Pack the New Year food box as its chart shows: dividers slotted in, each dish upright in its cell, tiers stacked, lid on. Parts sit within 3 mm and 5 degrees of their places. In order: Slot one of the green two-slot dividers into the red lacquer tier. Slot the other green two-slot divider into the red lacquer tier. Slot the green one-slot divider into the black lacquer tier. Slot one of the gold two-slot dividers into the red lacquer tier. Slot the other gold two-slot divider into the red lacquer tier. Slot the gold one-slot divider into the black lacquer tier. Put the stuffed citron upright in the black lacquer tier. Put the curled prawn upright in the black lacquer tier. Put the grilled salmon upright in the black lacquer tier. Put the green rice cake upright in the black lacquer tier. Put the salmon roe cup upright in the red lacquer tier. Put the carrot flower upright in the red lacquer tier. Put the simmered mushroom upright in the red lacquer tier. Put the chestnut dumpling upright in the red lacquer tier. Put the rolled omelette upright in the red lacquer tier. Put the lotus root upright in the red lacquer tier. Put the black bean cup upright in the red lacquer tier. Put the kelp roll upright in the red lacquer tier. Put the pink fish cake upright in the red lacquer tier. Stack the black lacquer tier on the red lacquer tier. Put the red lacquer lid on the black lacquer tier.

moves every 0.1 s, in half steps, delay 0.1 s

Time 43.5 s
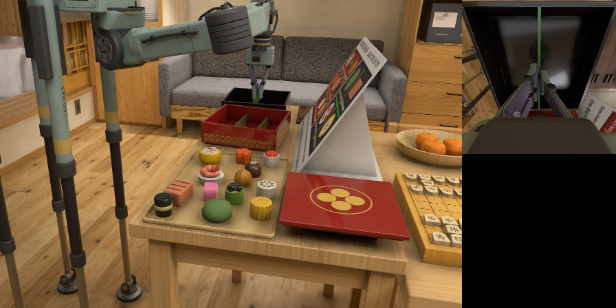C521 R524578579500600500598500479003e500523492

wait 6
R500508500
R500518500
R500524500
R499524502
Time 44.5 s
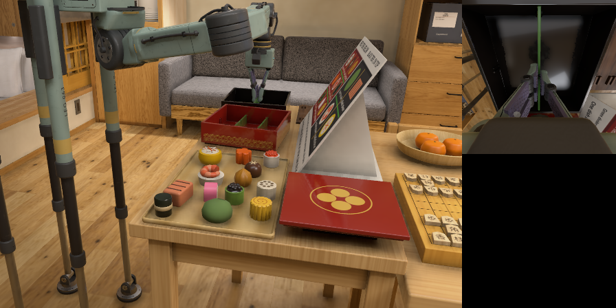C521 R524581579500600500598500479003e501524492

R499522502
R500520500
R500514500499500502500e499500502
hold
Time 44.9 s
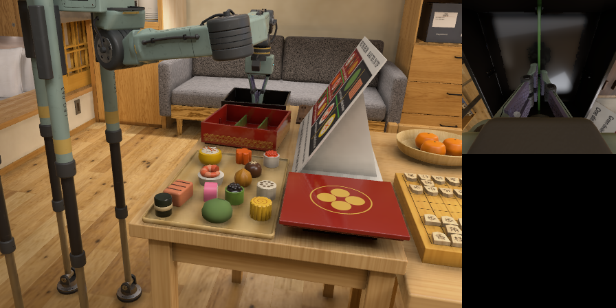C521 R524585579500600500598500479003e501526492

hold
hold
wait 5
R500500500500500500514
hold
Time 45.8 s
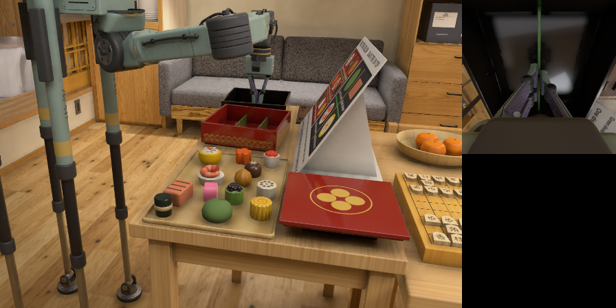C521 R524585579499600500598501479003e501526492

hold
hold
hold
hold
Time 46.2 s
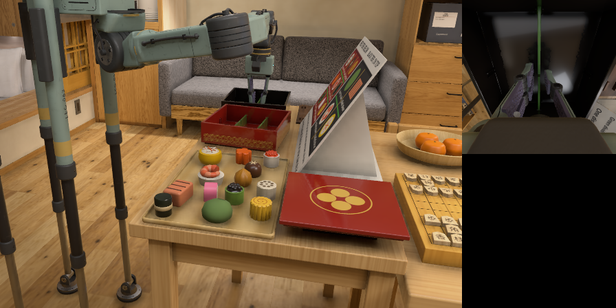C521 R524585579499600500598501479020e501526492

R500476500
R500450500
R510434499
R526434499e500468512
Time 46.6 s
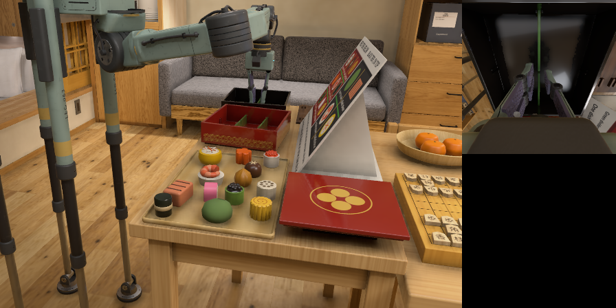C521 R524578579500600500598500479020e500522492

R558458497
R586488493
R600502492e520506528
R602504493
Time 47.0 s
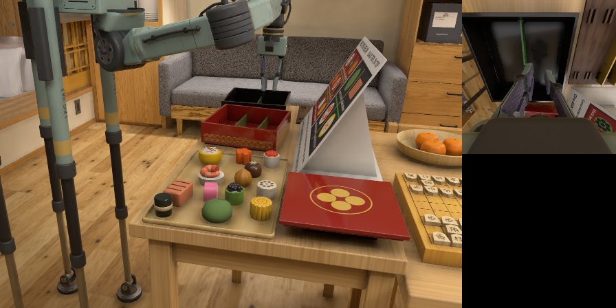C521 R539571578499600500598501479020e503521497

R604504494499500497500
R605506493e524506542
R606504494
R601504495
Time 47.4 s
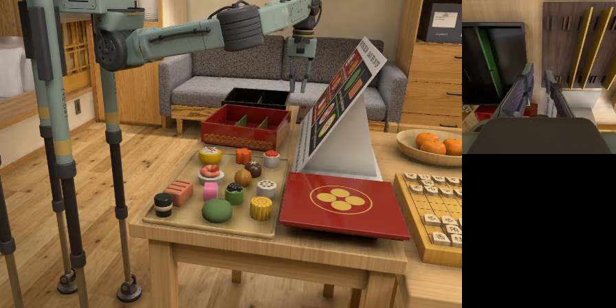C521 R561571577499600500598501479020e509522507

R588520497e522512548
R569536497
R541546497
R515548498
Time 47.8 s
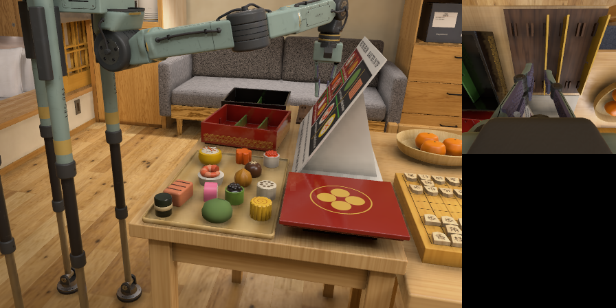C521 R578576576499600500598501479020e513526515

R503540499
R500530500499500497500
R500526500
R501524498e499506497
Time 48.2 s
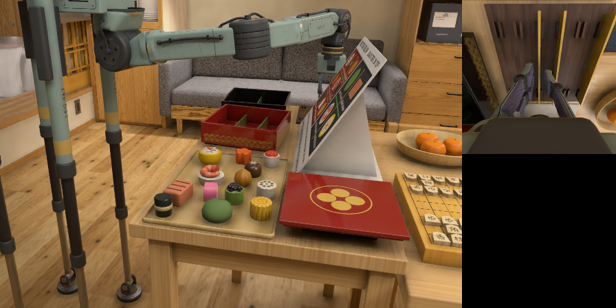C521 R578584576500600500598500479020e513530514

R501516498
R500506500
hold
hold
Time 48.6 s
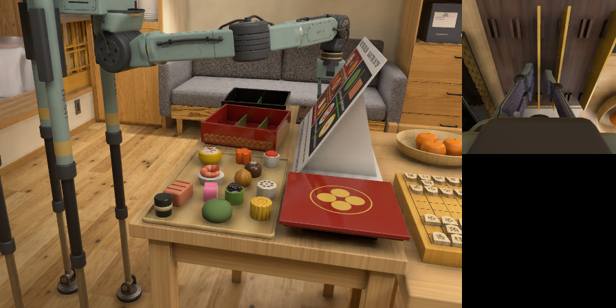C521 R579587576500600500598500479020e513531514

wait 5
R500500500500500500480
hold
hold
hold
hold
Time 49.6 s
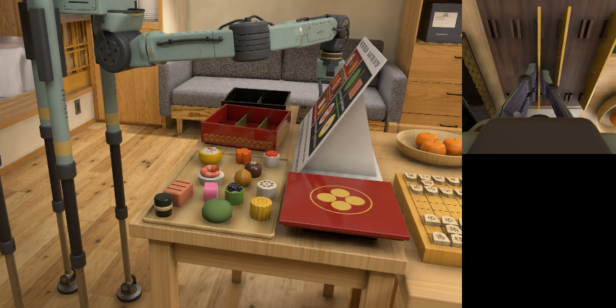C521 R579587576500600500598500479004e513531514

hold
hold
hold
hold
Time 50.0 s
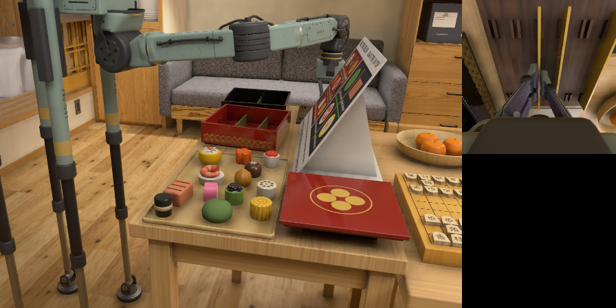C521 R579587576500600500598500479003e513531514

hold
R501476498
R501448498
R499420497
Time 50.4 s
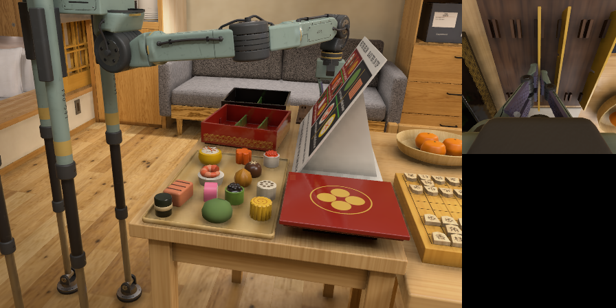C521 R579583576500600500598500479003e513528514

R494412494500502500500e493452503
R480438479500514500500
R463472464500528500500
R454496456499534502500
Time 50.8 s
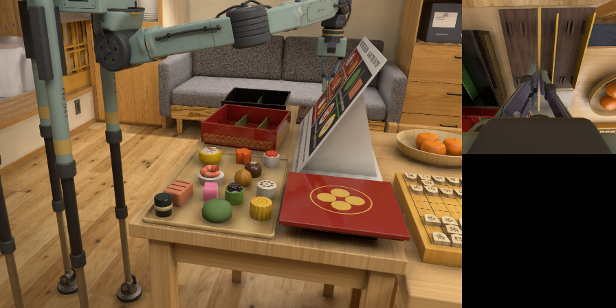C521 R576569573501600500596499472003e510521510

R452500452499536502500
R451500454501536503500e466490440
R449500453502538501500
R451500454500538500500
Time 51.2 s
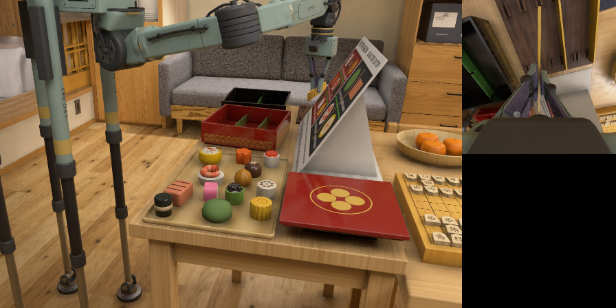C521 R565568563501600500585499447003e502519496

R451502454499536502500
R451504454501536503500e460492450
R448502455501538503500
R446502454501538503500
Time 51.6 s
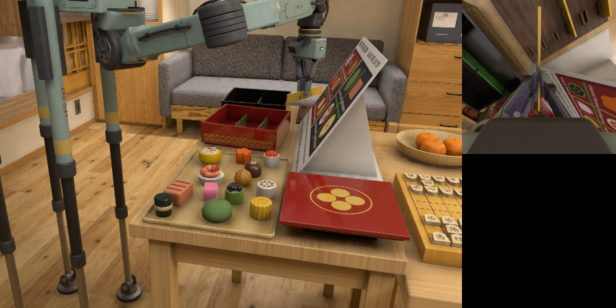C521 R554569553501600500567499426003e493518484

R446502454499536502500
R448500450499538502500e445488455
R449498453500536500500
R449498453502536501500
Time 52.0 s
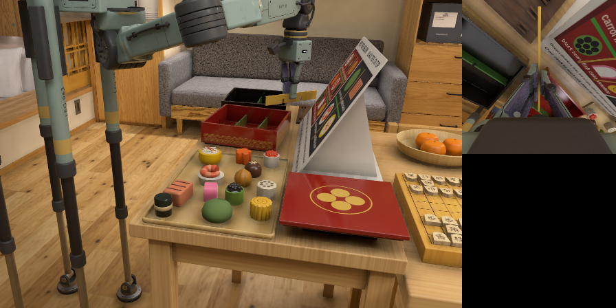C521 R543569542500600499544499410003e481516474

R451500454502536501500
R449500453499538502500e439488466
R449498453499536502500
R448498455499536502500
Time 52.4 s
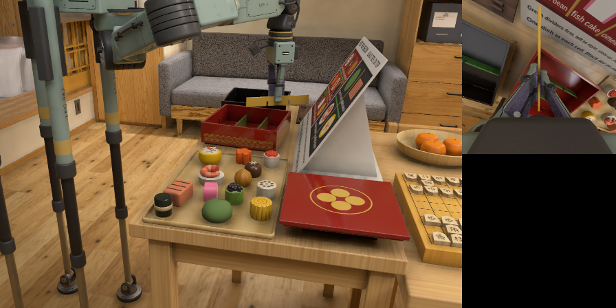C521 R531568533501600500518499402003e467515466

R450502456501536503500e435490473
R450502456502536501500
R449500453500536500500
R451500454499536502500
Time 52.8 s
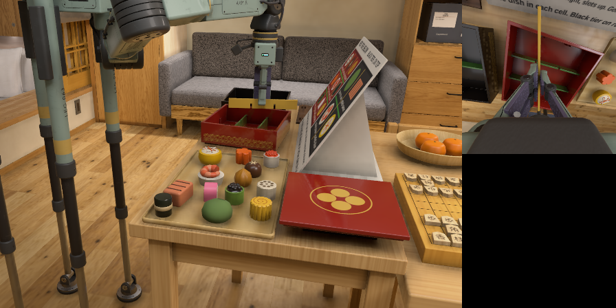C521 R520569523501600500491500400003e452513460

R454504456499536502500
R468516472500524500500
R483524485500510500500
R496518495
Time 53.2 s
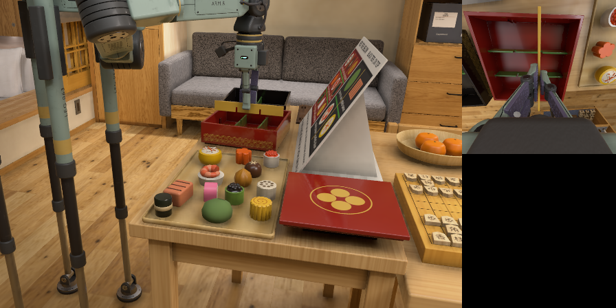C521 R512571515501600500470500405003e442515458

hold
R500500500
Re499492502
hold
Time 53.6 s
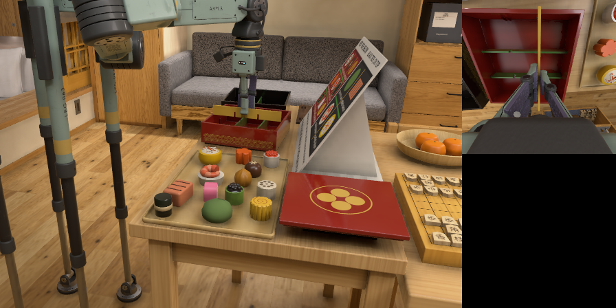C521 R512572515500600500470500405003e442514458

hold
hold
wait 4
R500502500
R497506501502502501500
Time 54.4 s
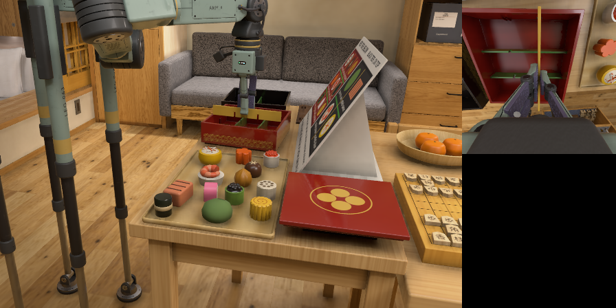C521 R512572515500600500470500405003e442514458

hold
R500502500
R501506498
R501514498
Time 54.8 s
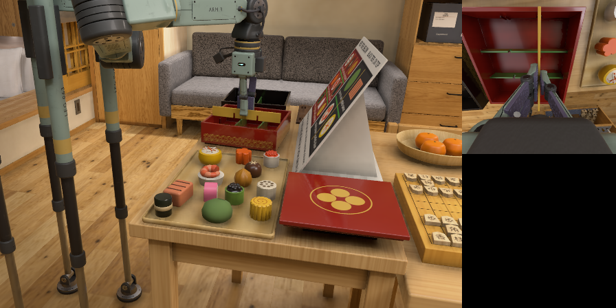C521 R512574515500600500469500405003e441515457

R498518499
R498522499
R500524500
R502516501499500502500
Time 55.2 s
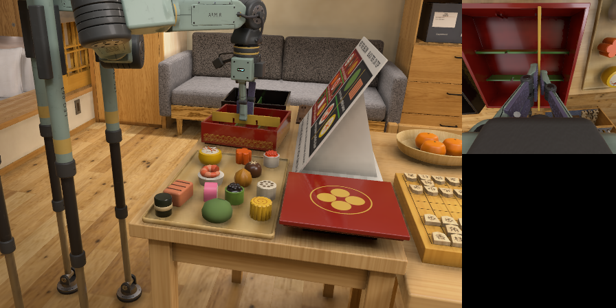C521 R512578515500600500469500405003e442517457

R499508502
R500504500
hold
hold
hold
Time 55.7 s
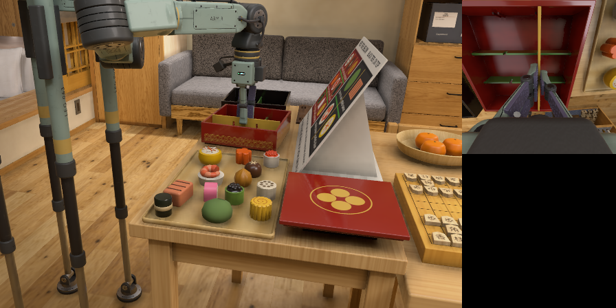C521 R511579515500600500469500405003e442517457

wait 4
R499500502501498498500
R499502502
hold
R500502500
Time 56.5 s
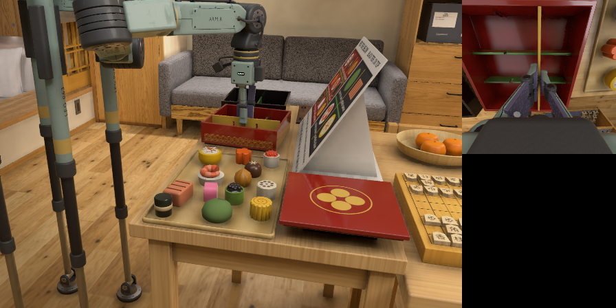C521 R511579515500600500470500405003e442518457

R500506500
R499512502
R499516502
R500514500
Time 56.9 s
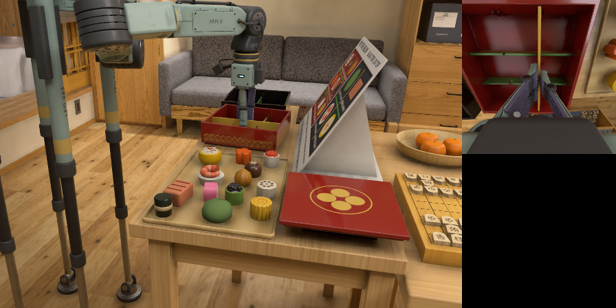C521 R511581515500600500470500405003e442519457

R500510500
hold
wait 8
R500502500
R500506500
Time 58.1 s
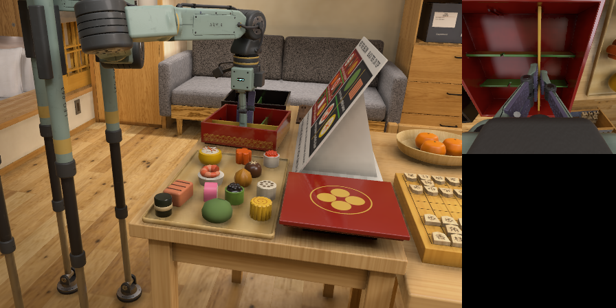C521 R511582515500600500470500405003e442519456

R500510500
R500510500
R500510500e499498502
R501512498
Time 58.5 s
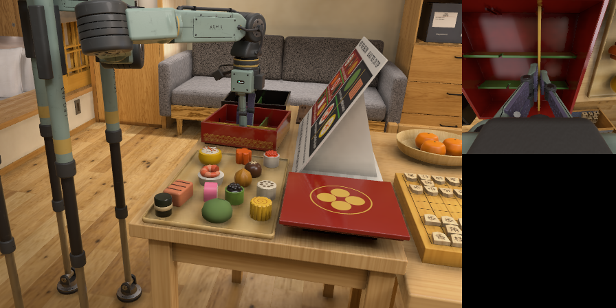C521 R511584515500600500470500405003e442520456

R501510498
R500506500
hold
hold
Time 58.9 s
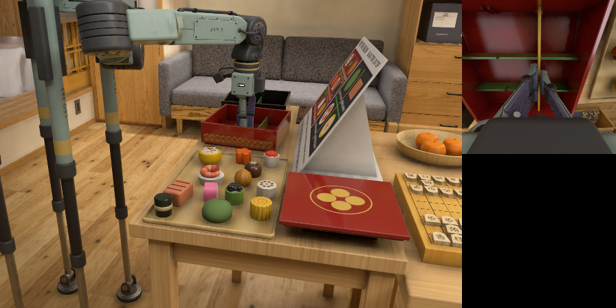C521 R511586515499600501470500405003e443520456

hold
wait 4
R500504500499500497514
hold
hold
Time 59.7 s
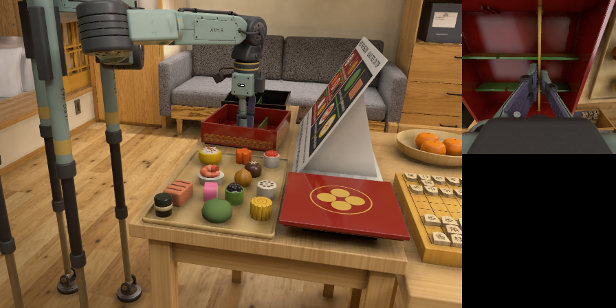C521 R511586515500600501470501405015e442520456

hold
hold
R500498500
hold
hold
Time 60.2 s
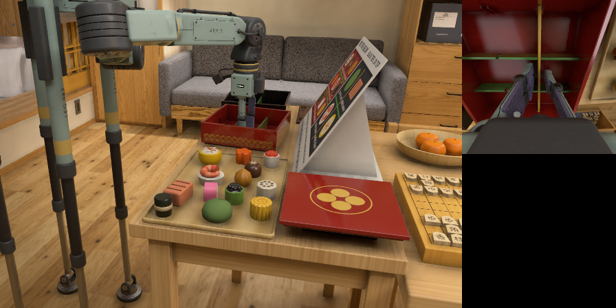C521 R511586515501600500470500405020e442520456

R500478500
R500454500
R502436504500498500500
R508432510500494500500e510466511
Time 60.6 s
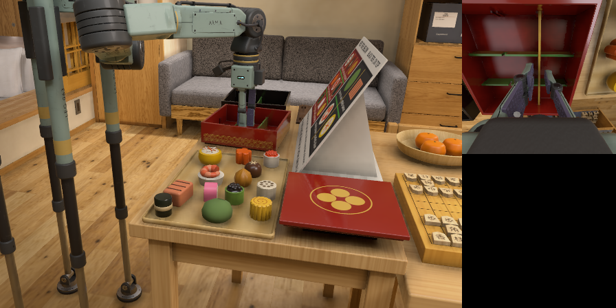C521 R512575515501600500471501404020e442517457

R527454521499482502500
R543480533499472502500
R553498541500466500500
R554500542500466500500
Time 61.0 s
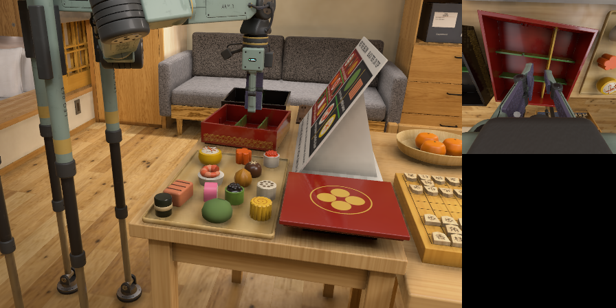C521 R520571521500600500488500401020e453515460

R556500543500464500500
R556500543500464500500e569502529
R556502543501466498500
R557502546499466497500
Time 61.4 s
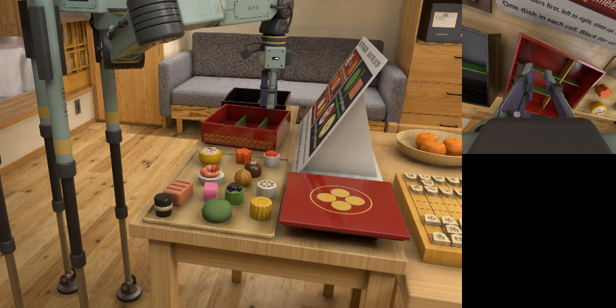C521 R532571531500600500514500401020e468516466

R557502546499464497500
R557500546501464498500
R557498546500466500500e557504541
R556498543498466499500
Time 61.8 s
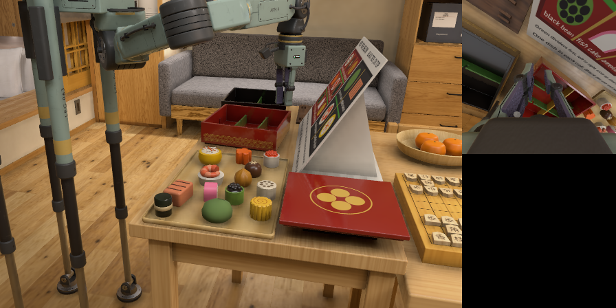C521 R544571541500600500540500408020e483518475

R553500541499466497500
R553500543501464498500
R555500545501464498500e548506548
R555500545499466497500
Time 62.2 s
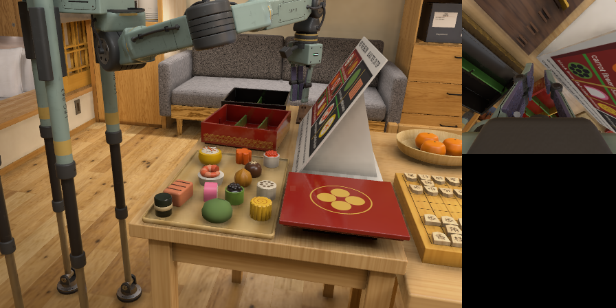C521 R556571550500600500562500422020e494520485

R555498545499466497500
R554500542500466500500
R554500542500466500500
R556502543499464497500e537502559
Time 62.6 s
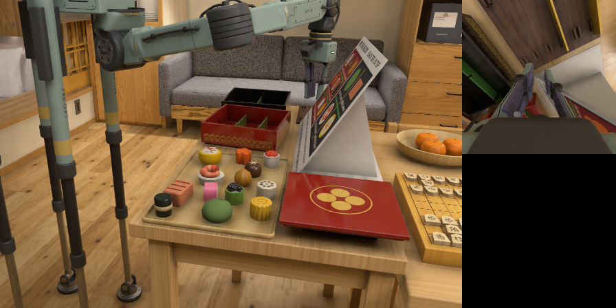C521 R568571559499600500580500441020e503522497

R554502542499466497500
R553500541499466497500
R553500543501466498500
R553504543501466498500
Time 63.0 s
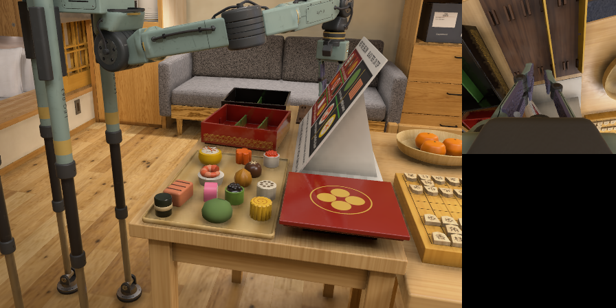C521 R579571568500600500593500464020e511523511

R544518536499472497500
R535534528499478497500
R521542515e508516519
R509544505501496498500
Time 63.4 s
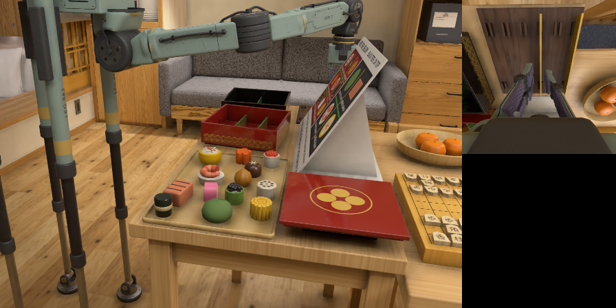C521 R587577575500600500598500479020e515527521

R501536498
R499532497
R501526498
R501524498
